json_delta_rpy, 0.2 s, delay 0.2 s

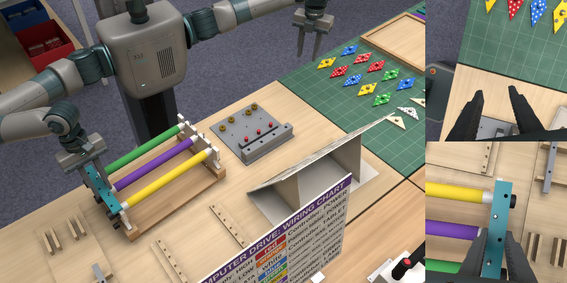R 523 -356 1011, 24 4 -97, 16 -99 0, 29. L 397 498 1060, 0 0 -100, 87 50 0, 45. Base. Camera 1224 -318 1902, -58 28 -76, 49 87 -6

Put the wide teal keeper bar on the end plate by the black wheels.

{"right": {"position": {"x": -0.5, "y": 0.7, "z": -0.3}, "grip": 0.15}}
